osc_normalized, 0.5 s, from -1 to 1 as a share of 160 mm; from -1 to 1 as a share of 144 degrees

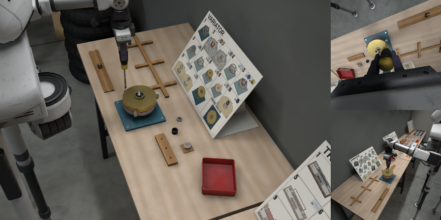R 532 273 1093, 0 0 -100, 11 99 0, 31. Base. Camera 248 -831 1982, 26 64 -72, 93 -36 3

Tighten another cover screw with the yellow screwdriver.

[0.013, -0.014, -0.015, 0.000, 0.001, 0.433, 1.00, 0.000, 0.000, 0.000]
